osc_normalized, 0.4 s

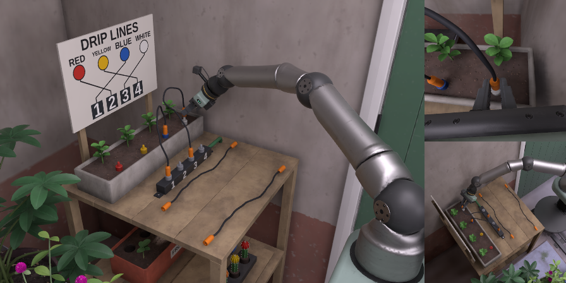R 817 -312 125, 70 12 -70, 17 -99 0, 15. Base. Camera 41 819 790, 44 -75 -50, -86 -51 1

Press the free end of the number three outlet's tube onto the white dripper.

[0.000, -0.002, -0.056, 0.004, -0.007, 0.001, 1.00, 0.000, 0.000, 0.000]
